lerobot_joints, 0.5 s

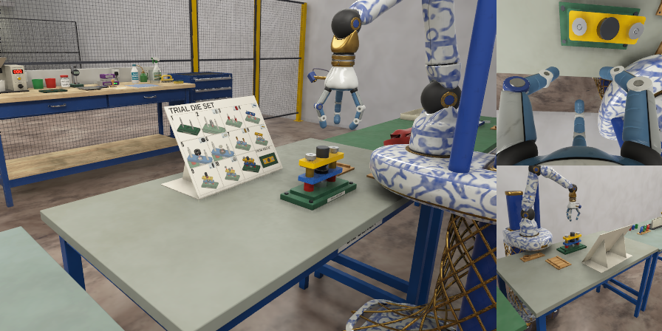R joints -43 7 26 114 -5 60 -172, 209 339 249, 1 -1 -100, -45 -89 0, 70, tips 0 -43 147, 37 22 147, -37 22 146. Torso joints 591. Base. Camera -320 1246 442, 66 -69 -30, -72 -69 1
{"j1.pos": -42.9, "j2.pos": 7.2, "j3.pos": 25.8, "j4.pos": 113.7, "j5.pos": -4.6, "j6.pos": 60.3, "j7.pos": -172.3, "grip.pos": 49, "thumb_x.pos": 0.0, "thumb_y.pos": -42.7, "thumb_z.pos": 146.7, "index_x.pos": 37.2, "index_y.pos": 21.5, "index_z.pos": 146.5, "middle_x.pos": -36.7, "middle_y.pos": 21.7, "middle_z.pos": 146.3, "t1.pos": 591.0, "forward.pos": 0.0, "left.pos": 0.0, "turn_left.pos": 0.0}

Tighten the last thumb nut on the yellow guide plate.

{"j1.pos": -31.9, "j2.pos": 7.7, "j3.pos": 37.6, "j4.pos": 113.6, "j5.pos": -5.8, "j6.pos": 60.5, "j7.pos": -172.7, "grip.pos": 49, "thumb_x.pos": 0.0, "thumb_y.pos": -42.4, "thumb_z.pos": 146.6, "index_x.pos": 37.4, "index_y.pos": 21.6, "index_z.pos": 146.5, "middle_x.pos": -36.9, "middle_y.pos": 21.8, "middle_z.pos": 146.2, "t1.pos": 591.3, "forward.pos": 0.1, "left.pos": -0.2, "turn_left.pos": 0.0}
